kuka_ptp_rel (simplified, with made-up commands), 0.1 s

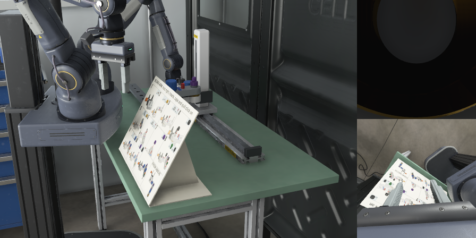R joints 16 -23 -14 118 -23 75 97, 209 -401 332, 0 0 -100, -84 54 0, 60. L joints 22 46 4 117 -65 24 -29, 380 279 15, 0 0 -100, -95 -30 0, 28. Torso joints 582. Base. Camera 346 -1575 664, 3 94 -34, 100 -3 -2

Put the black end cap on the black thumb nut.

L: GRIP(6.7)
